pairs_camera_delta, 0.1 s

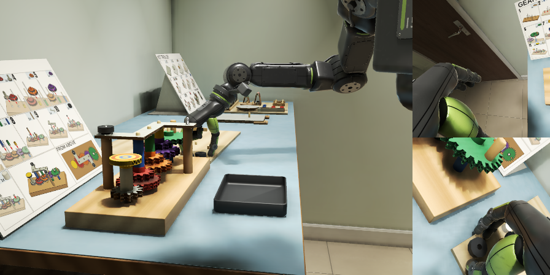R -15 39 1113, 0 98 20, -96 6 -29, 38, tips 15 21 124, 24 73 125, 6 75 125, -10 40 63, -22 39 58. L 32 -280 543, 0 98 20, 93 -8 35, 96, tips 15 12 123, 21 -106 124, 4 -106 125, -13 -107 122, -28 -104 102. Base. Camera 1108, 0 -98 -20

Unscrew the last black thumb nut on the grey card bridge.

R: position x=+0 y=-10 z=-2 thumb thumb_x=+0 thumb_y=+0 thumb_z=+0 index index_x=+0 index_y=+0 index_z=+0 middle middle_x=+0 middle_y=-1 middle_z=+0 ring ring_x=+0 ring_y=+0 ring_z=+1 little little_x=+0 little_y=+0 little_z=+1 | L: position x=+0 y=+0 z=+0 | base forward=+0 left=+0 turn_left=+0.0
